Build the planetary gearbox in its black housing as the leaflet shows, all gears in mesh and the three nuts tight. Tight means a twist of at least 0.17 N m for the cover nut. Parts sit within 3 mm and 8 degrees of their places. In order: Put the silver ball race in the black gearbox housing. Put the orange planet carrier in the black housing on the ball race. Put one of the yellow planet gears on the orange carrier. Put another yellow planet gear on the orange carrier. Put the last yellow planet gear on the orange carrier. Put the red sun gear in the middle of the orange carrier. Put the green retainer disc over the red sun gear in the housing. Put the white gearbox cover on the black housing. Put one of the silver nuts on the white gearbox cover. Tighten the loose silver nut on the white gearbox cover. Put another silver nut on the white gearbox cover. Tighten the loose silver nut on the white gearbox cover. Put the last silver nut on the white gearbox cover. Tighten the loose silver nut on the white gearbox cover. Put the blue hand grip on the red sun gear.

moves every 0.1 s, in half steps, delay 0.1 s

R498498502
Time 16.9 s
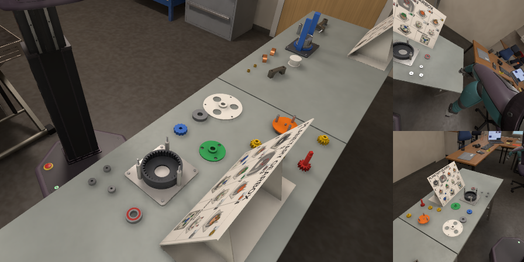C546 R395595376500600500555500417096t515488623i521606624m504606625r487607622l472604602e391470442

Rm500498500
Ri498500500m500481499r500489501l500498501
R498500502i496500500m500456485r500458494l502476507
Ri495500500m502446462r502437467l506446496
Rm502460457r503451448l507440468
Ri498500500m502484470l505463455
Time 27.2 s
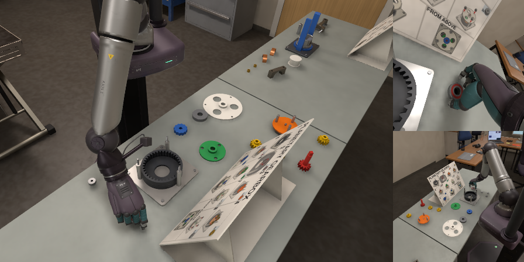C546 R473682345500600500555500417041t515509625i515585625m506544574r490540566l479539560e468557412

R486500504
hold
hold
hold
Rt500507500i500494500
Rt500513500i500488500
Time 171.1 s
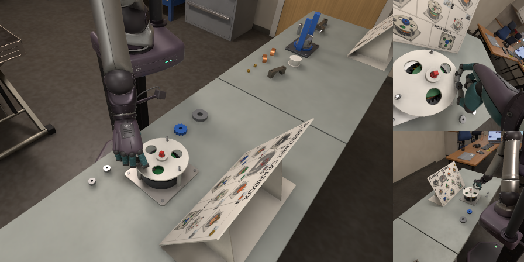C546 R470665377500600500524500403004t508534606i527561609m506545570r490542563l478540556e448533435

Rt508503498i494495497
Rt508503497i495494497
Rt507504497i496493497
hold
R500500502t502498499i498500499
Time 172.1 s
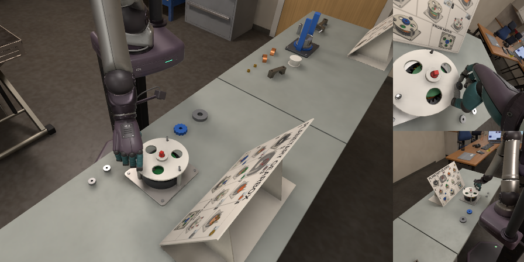C546 R470666377500600500524500403013t516528606i520568608m506545570r490542563l478540556e448533435

Rt488504500i509495500
Rt495505500i504495500
Rt501507499i498493499
Rt505508499i495492498
Rt506505499
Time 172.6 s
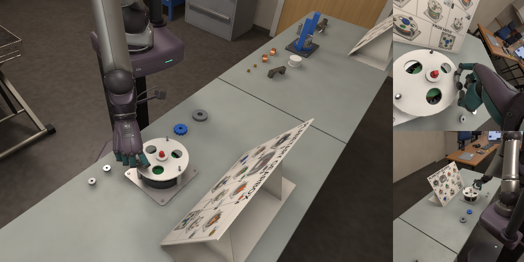C546 R470666377500600500524500403002t505535605i529560608m506545570r490542563l478540556e448533435

hold
Rt506503499i496495498
Rt506503498i495496497
Rt507503498i494496497
Rt508503498i494495497
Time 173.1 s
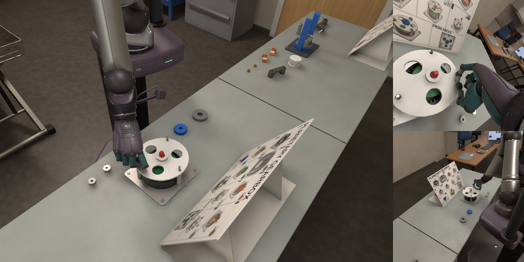C546 R470665377500600500524500403004t508534606i526562609m506545570r490542563l478540556e448533435

Rt508503498i494494497
Rt507504497
Rt506504497i497493497
Rt503499499i498499499
Rt502498499i499502499
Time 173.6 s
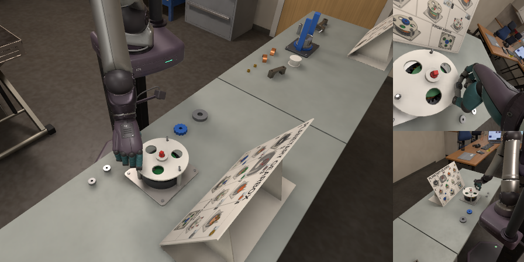C546 R470665377500600500524500403008t517532606i518564609m506545570r490542563l478540556e448533435

Rt501497499i500504499
Rt499497500i502503500
Rt493499501i506501500
Rt488501501i511497500
Rt487503500i511495500
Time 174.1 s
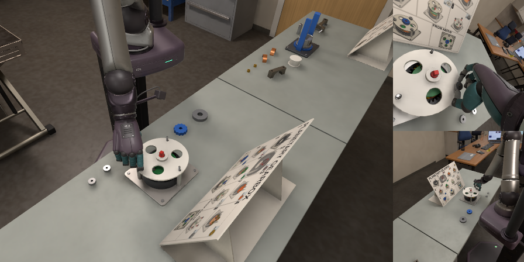C546 R470666377500600500524500403013t514529606i522568609m506545570r490542563l478540556e448533435

Rt492504500i506494500
Rt499506499i501494499
Rt504508499i497492498
Rt506508498i496492497
Rt505504499i496495498
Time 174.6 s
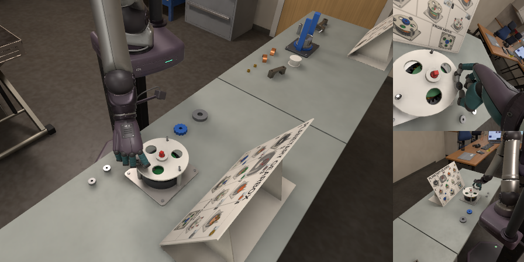C546 R470666377500600500524500403002t506536606i529560608m506545570r490542563l478540556e448533435

Rt505503499i495495498
Rt506503498i494496497
Rt507503498
Rt508503498i495496497
Rt508503497i495495496
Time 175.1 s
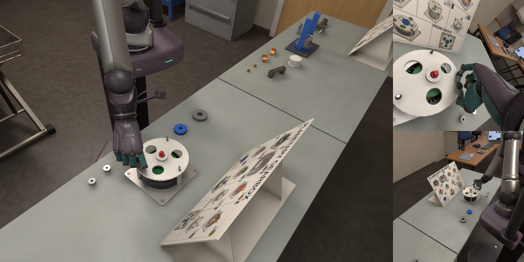C546 R470665377500600500524500403005t510534607i526563609m506545570r490542563l478540556e448533435

Rt507504497i494494496
Rt507504497i496493497
hold
Rt502498499i499500499
R500500502t501497499i499503499
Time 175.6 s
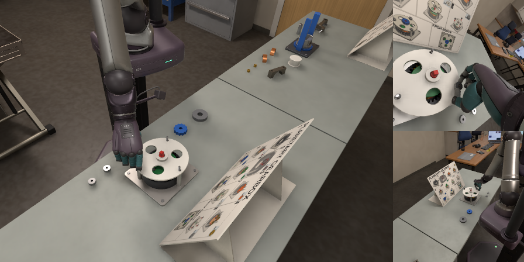C546 R470666377500600500524500403008t518532606i518564609m506545570r490542563l478540556e448533435

Rt500497500i500504500
Rt495498500i504502500
Rt490500501i510499500
Rt487503500i512496499
Rt490504500i508495500
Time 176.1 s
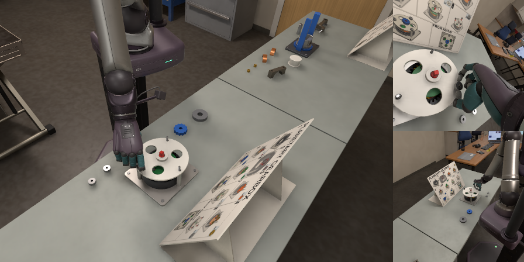C546 R470666377500600500524500403012t511529606i525567608m506545570r490542563l478540556e448533435

Rt496505500i503494500
Rt502507499i498493499
Rt505508499i495492498
Rt506505499
hold
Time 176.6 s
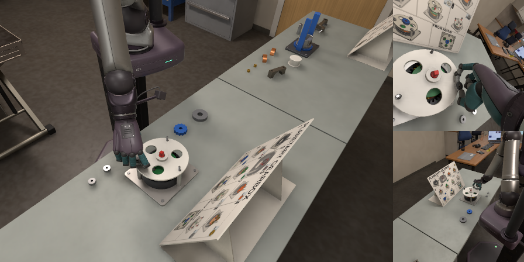C546 R471666377500600500524500403002t506536606i529560609m506545570r490542563l478540556e448533435

Rt506503498i496495497
Rt507503498i495496497
Rt507503498i494496497
Rt508503497i494495496
Rt508504497i495494496
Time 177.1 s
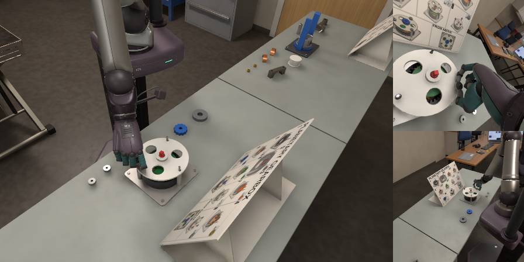C546 R470666377500600500524500403006t511534607i524563609m506545570r490542563l478540556e448533435

Rt507504497i496493497
Rt505504497
Rt502498499i498499499
Rt502497499i499502499
Ri499504499
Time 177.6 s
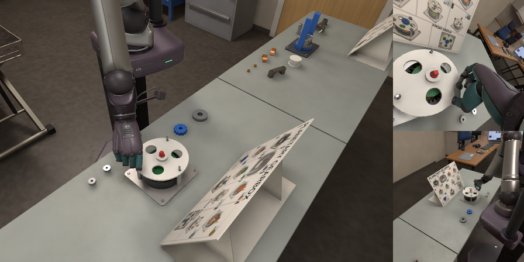C546 R470666377500600500524500403009t518531606i518565609m506545570r490542563l478540556e448533435

Rt498498500i503503500
Rt492500500i508500500
Rt487502501i511497500
Rt487503500i510495500
Rt493504500i505495500
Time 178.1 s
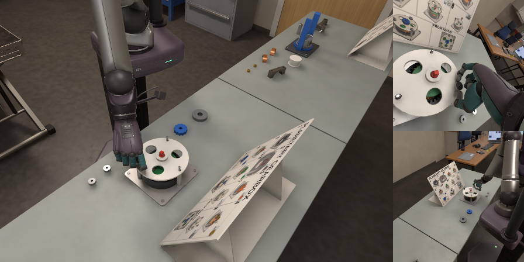C546 R470666377500600500524500403011t508530606i527566608m506545570r490542563l478540556e448533435

Rt500506499i500493499
Rt505508499i496492498
Rt505508499i495493498
Rt505504499i496495498
Rt506503498i496495497
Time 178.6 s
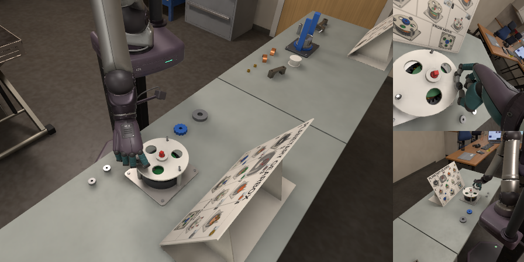C546 R471666377500600500524500403002t506536606i529560609m506545570r490542563l478540556e448533435

Rt507503498i495496497
Rt507503498i494496497
Rt508503498i494496497
Rt508503497i495494496
Rt508504497i496493496
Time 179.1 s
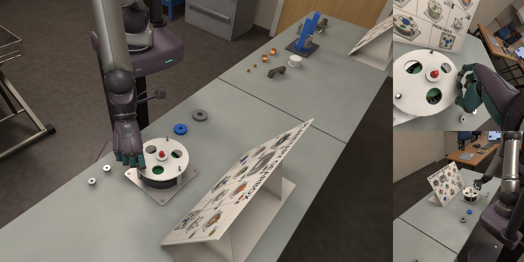C546 R470666377500600500524500403006t512534607i523564609m506545570r490542563l478540556e448533435

Rt506504497i496493497
Rt505505497i498493497
Rt502498499i499501499
Rt501497499i500504499
Rt499497500i501504500
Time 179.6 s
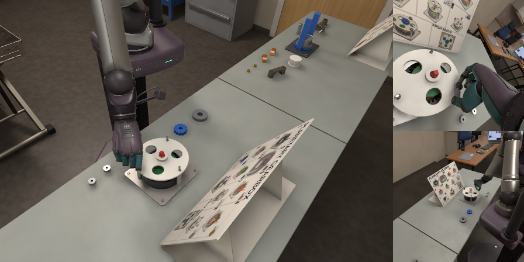C546 R470666377500600500524500403010t518531606i517565609m506545570r490542563l478540556e448533435

Rt494499500i505501500
Rt489501500i510498500
Rt487503500i512495500
Rt491504501i508495500
Rt498505500i502494499
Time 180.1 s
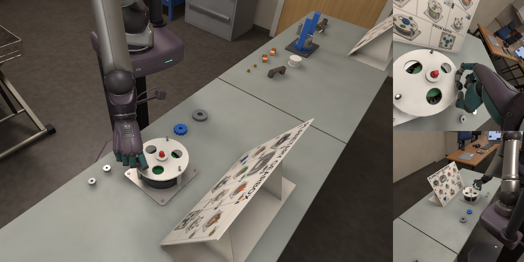C546 R470666377500600500524500403009t506531606i529565608m506545570r490542563l478540556e448533435

Rt503507499i497493498
Rt505508498i495492498
Rt505505499
Ri496495498
Rt506503498i495496497
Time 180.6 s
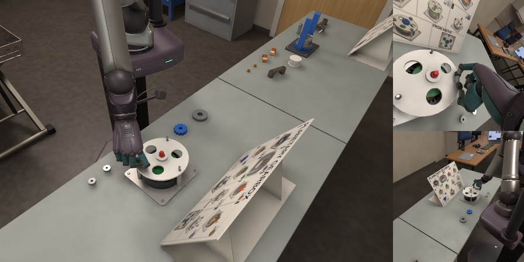C546 R471666377500600500524500403002t506536606i529560609m506545570r490542563l478540556e448533435

Rt507503498i494496497
Rt508503498i494496497
Rt508503498i494495497
Rt508503497i495494497
Rt507504497i496493497
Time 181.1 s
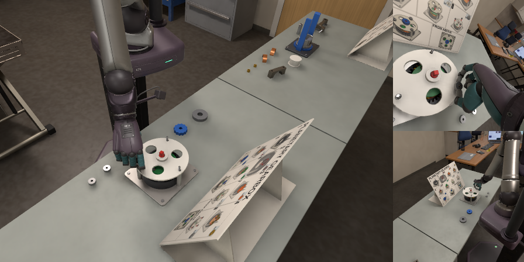C546 R470666377500600500524500403007t513533607i521564609m506545570r490542563l478540556e448533435

Ri498493497
Rt502498499i499500499
Rt501497499i499503499
Ri500504499
Rt497498500i504502500
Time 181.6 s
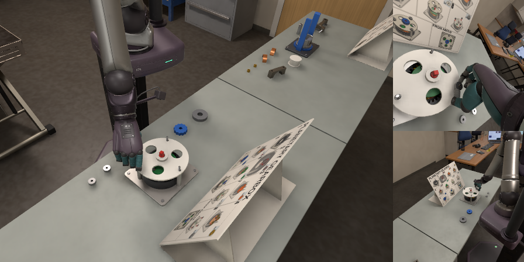C546 R470666377500600500524500403011t518529605i517566608m506545570r490542563l478540556e448533435

Rt491500500i509500500
Rt487502500i512496500
Rt488504500i509495500
Rt495505500i504494499
Rt501506500i498493499
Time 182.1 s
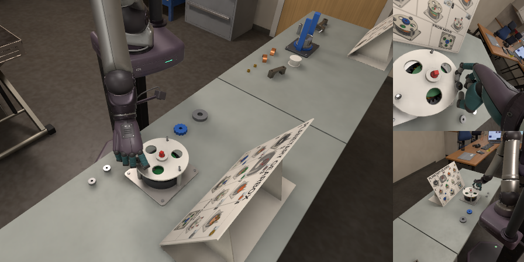C546 R470666377500600500524500403008t504531605i530564608m506545570r490542563l478540556e448533435

Rt505508499i495492498
Rt506506499
Rt505504499
Rt506503498i496495497
Rt506503498i495496497
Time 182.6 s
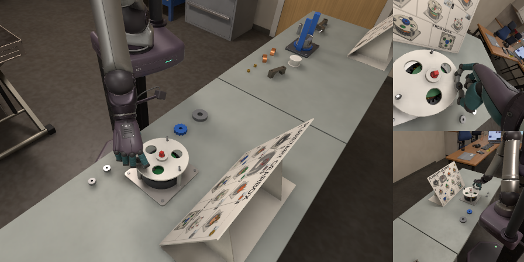C546 R471666377500600500524500403003t507535606i529560609m506545570r490542563l478540556e448533435

Rt507503498i494496497
Rt508503498i494495497
Rt508503497i494494497
Rt507504497
Rt506504497i497493497
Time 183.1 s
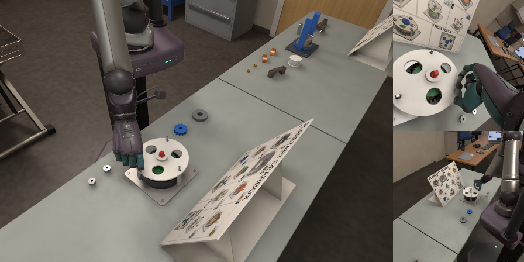C546 R470666377500600500524500403007t514533607i520564609m506545570r490542563l478540556e448533435

Rt502498499i498499499
Rt502498499i499502499
Rt501497499i500504499
Rt499498500i502503500
Rt493499500i506501500
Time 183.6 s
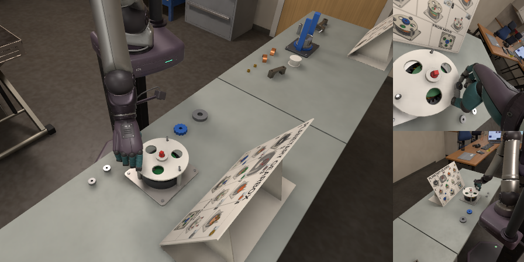C546 R470666377500600500524500403012t518529605i517567608m506545570r490542563l478540556e448533435

Rt488501501i511497500
Rt487503501i511495500
Rt492504500i506495500
Rt499506499i501494499
Rt504508498i497492498
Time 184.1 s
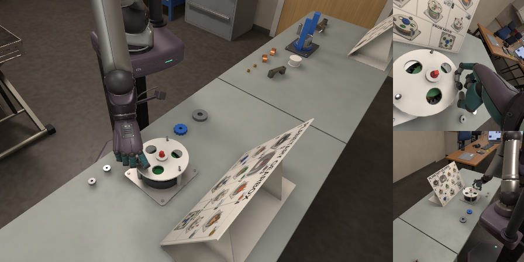C546 R470666377500600500524500403007t504532606i530563608m506545570r490542563l478540556e448533435

Rt506508499i496492498
Rt505504499i496495498
Rt505504499i495496498
Rt506503498i495496497
Rt507503498i495496497
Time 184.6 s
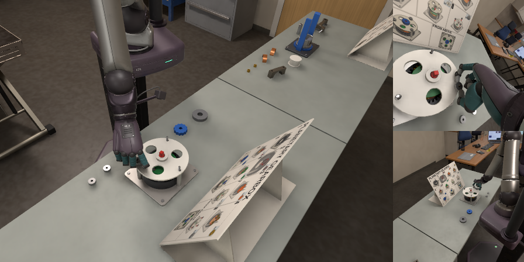C546 R471666377500600500524500403003t507535606i528561609m506545570r490542563l478540556e448533435

Rt508503498i495496497
Rt508503498i494495497
Rt508503497i495494496
Rt507504497i496493497
Ri498493497
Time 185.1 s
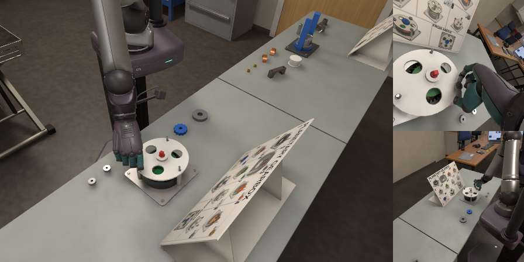C546 R470666377500600500524500403007t515533606i520565609m506545570r490542563l478540556e448533435

Rt502498499i498500499
R500500502t501497499i499503499
Rt500497500i500504500
Rt496498500i505502500
Rt490500501i510499500
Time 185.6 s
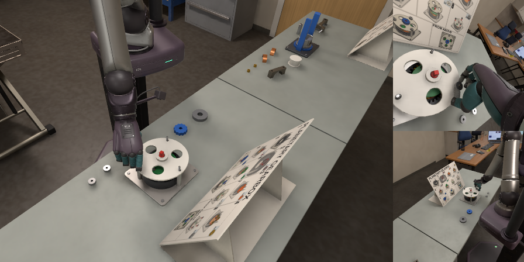C546 R470666377500600500524500403013t518529605i518568608m506545570r490542563l478540556e448533434

Rt487502500i512496499
Rt490504500i508495500
Rt496505500i503494500
Rt502507499i498493499
Rt505508499i495492498
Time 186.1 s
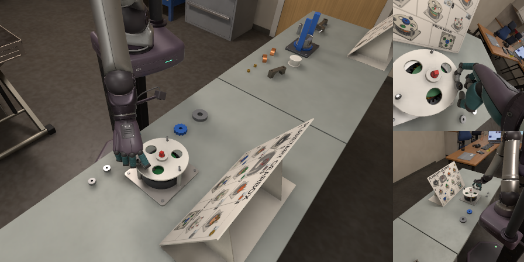C546 R470666377500600500524500403005t504533606i530561608m506545570r490542563l478540556e448533434

Rt506505499
hold
Rt506503498i496495497
Rt506503498i495496497
Rt507503498i494496497
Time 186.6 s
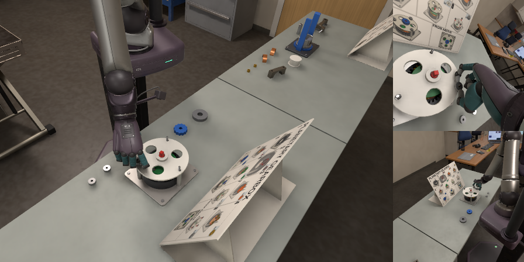C546 R471666377500600500524500403004t508534606i528561609m506545570r490542563l478540556e448533435

Rt508503497i494496496
Rt508503497i494494496
Rt507504497
Rt505504497i497493497
Rt502498499i498499499
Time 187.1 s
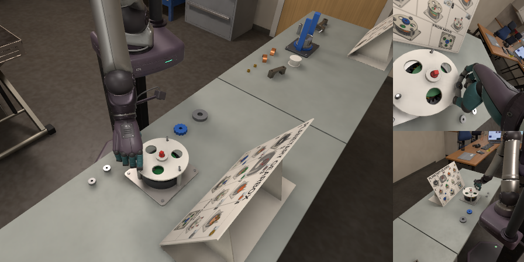C546 R470666377500600500524500403008t517532606i519564609m506545570r490542563l478540556e448533434

Rt501497499i499502499
Rt501497500i500504500
Rt498498500i503503500
Rt493500500i508500500
Rt487502500i511497500
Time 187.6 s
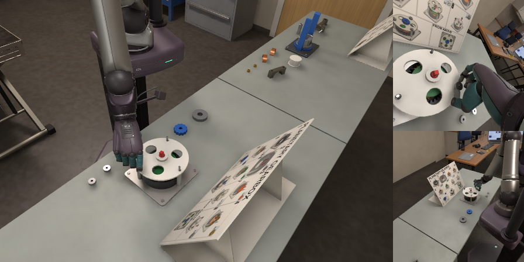C546 R470666377500600500524500403013t517528606i519568609m506545570r490542563l478540556e448533434

Rt487503500i510495500
Rt493504500i505495499
Rt500506500i500493499
Rt505508499i496492498
Rt506508498i496493498
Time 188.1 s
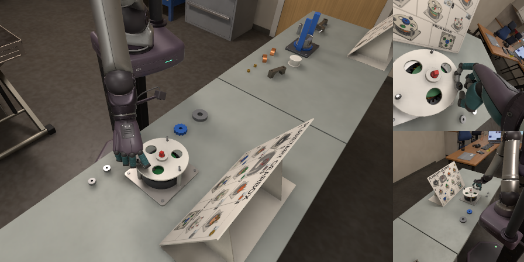C546 R470666377500600500524500403003t505534606i530560608m506545570r490542563l478540556e448533434

Rt505504499i496495498
Rt506503499
Rt507503498i495496497
Rt507503498i494496497
Rt508503497i494496497
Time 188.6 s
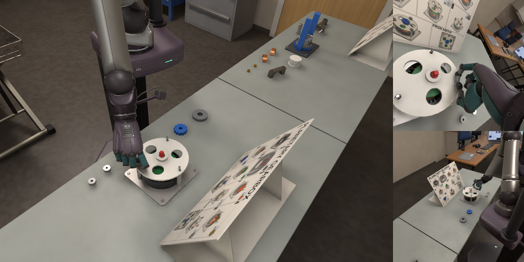C546 R470666377500600500524500403004t508534606i527562609m506545570r490542563l478540556e448533435

Rt508503497i494495497
Rt507504497i495494497
Rt506504497
hold
Rt502498499i498501499
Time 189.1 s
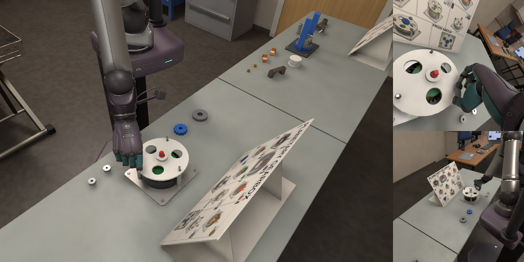C546 R470666377500600500524500403008t517532606i518564609m506545570r490542563l478540556e448533435

Rt502497499i499504499
Rt500497500i501504500
Rt495498500i506501500
Rt489501501i510498500
Rt487503501i512495500
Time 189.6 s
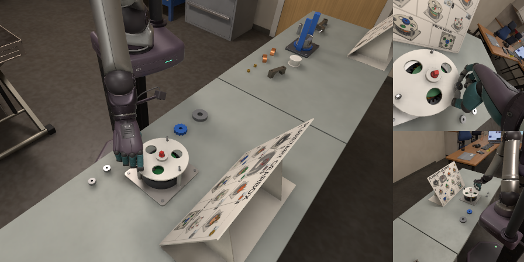C546 R470666377500600500524500403013t515528606i522568609m506545570r490542563l478540556e448533434

Rt490504500i507495500
Rt497505499i501494499
Rt503507498i497493498
Rt506508499i496492498
Rt505505499i496494498
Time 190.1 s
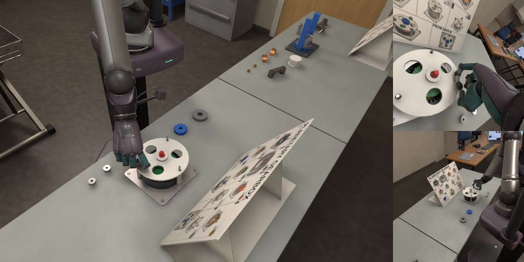C546 R470666377500600500524500403002t506535605i529560608m506545570r490542563l478540556e448533434

Rt506504499i496495498
Rt506503498i495496497
Rt507503498i494496497
Rt508503498i494496497
Rt508503498i494495497
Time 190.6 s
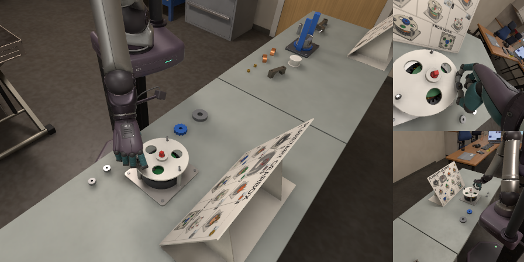C546 R470666377500600500524500403005t509534606i525563609m506545570r490542563l478540556e448533435

Rt508503497i495494496
Rt507504497i496493497
Rt506504497
Rt503498500i498500499
Rt502497500i499503499
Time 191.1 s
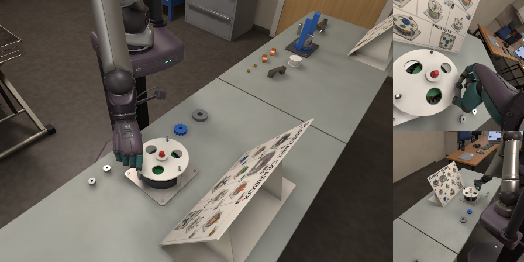C546 R470666377500600500524500403008t517532606i518564609m506545570r490542563l478540556e448533435

Rt501497500i500504499
Rt497498500i504502500
Rt491500500i509499500
Rt487502500i512496500
Rt488503500i509495500
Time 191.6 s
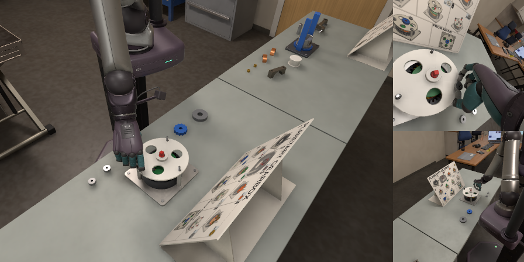C546 R470666377500600500524500403012t512529606i524567608m506545570r490542563l478540556e448533434

Rt495505500i504495500
Rt502507499i499493499
Rt506508499i496492498
Rt506505499i495494498
hold
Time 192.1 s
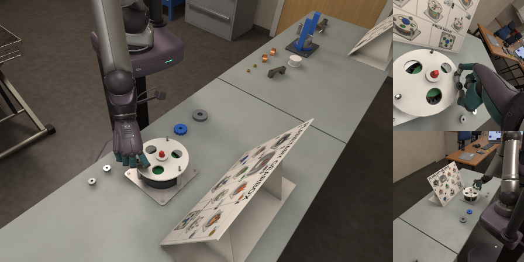C546 R470666377500600500524500403002t506536606i529560608m506545570r490542563l478540556e448533434

Rt506503498
Rt506503498i495495497
Rt507503498i495496497
Rt508503498i495496497
Rt509503497i495495496
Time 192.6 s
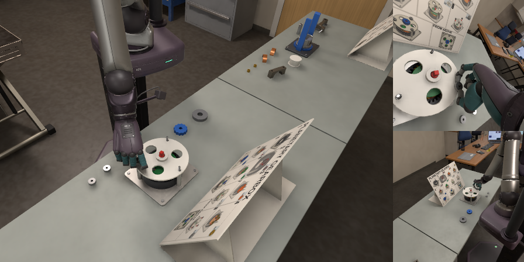C546 R470666377500600500524500403005t509534606i525563609m506545570r490542563l478540556e448533435

Rt508503497i495494496
Rt507504497
Rt504498500i498499499
Rt503497500i499502500
Rt502496500i500504500
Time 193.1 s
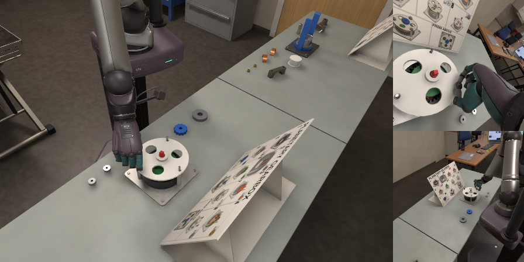C546 R470666377500600500524500403009t515532606i519565609m506545570r490542563l478540556e448533434

Rt499497499i502503499
Rt494499500i506500500
Rt490502500i510497500
Rt489503500i510495500
Rt493504500i505495500
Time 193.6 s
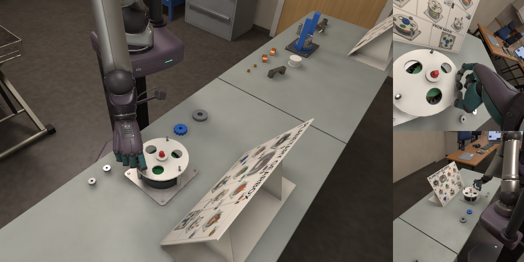C546 R470666377500600500524500403011t508530606i528566609m506545570r490542563l478540556e448533434

Rt499506500i500494499
Rt504508499i496492498
Rt505508498i495492497
R498500502t505504499i496495498
hold
hold
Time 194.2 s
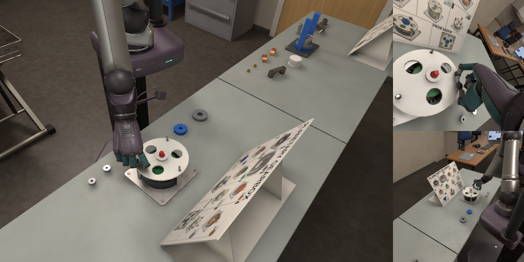C546 R471666377500600500524500403002t506536606i529560609m506545570r490542563l478540556e448533435

Rt505504498
Rt506503498i496495497
hold
Ri496495497
hold
Rt505504498
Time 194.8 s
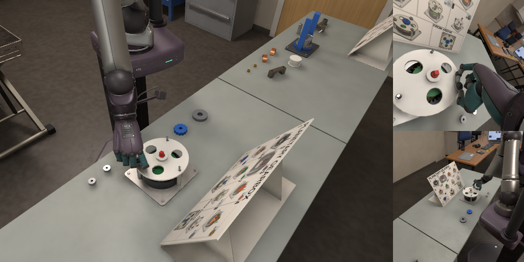C546 R471666377500600500524500403004t508535606i527562609m506545570r490542563l478540556e448533434

Rt503503498i498495497
Rt501499499i500500498
Rt499496500i502503499
Ri501503499
Rt502496500i498503500
Rt506497500i494503500
